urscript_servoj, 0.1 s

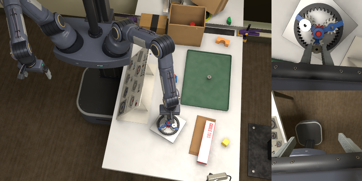R joints -14 11 5 95 -20 81 23, 409 -176 439, 0 0 -100, 0 -100 0, 110. L joints 38 47 -6 90 -21 31 -18, 403 491 67, 0 0 -100, 10 -99 0, 23. Torso joints 584. Base. Camera 1100 454 1792, -44 -9 -90, -13 99 -4
servoj([-0.2414, 0.1972, 0.0901, 1.6633, -0.3521, 1.4109, 0.4101]) # right
rq_move(0) # right
servoj([0.6602, 0.8232, -0.1048, 1.5769, -0.3725, 0.5356, -0.3167]) # left
rq_move(201) # left
set_torso([0.584])
set_base([0.000, 0.000, 0.0000])

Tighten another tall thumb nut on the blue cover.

servoj([0.7400, 0.8222, 0.0096, 1.5702, -0.5060, 0.5722, -0.6877]) # left
rq_move(254) # left
